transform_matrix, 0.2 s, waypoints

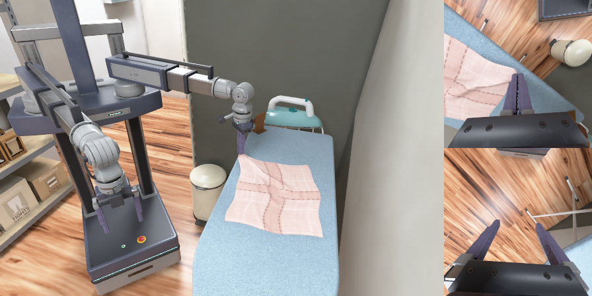R 684 5 927, 0 0 -100, 0 100 0, 80. L 523 478 926, 0 0 -100, -100 1 0, 1. Camera 1253 26 1509, -74 38 -56, 45 89 0
right matrix: -1.000 0.000 -0.001 0.684 0.000 1.000 -0.001 0.005 0.001 -0.001 -1.000 0.927; gripper: 0.080
left matrix: -0.015 -1.000 0.001 0.523 -1.000 0.015 0.002 0.478 -0.002 -0.001 -1.000 0.926; gripper: 0.001

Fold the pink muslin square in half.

right matrix: -1.000 0.000 -0.001 0.684 0.000 1.000 0.000 0.005 0.001 0.000 -1.000 0.926
left matrix: -0.015 -1.000 0.002 0.548 -1.000 0.015 0.002 0.477 -0.002 -0.002 -1.000 0.927; gripper: 0.000
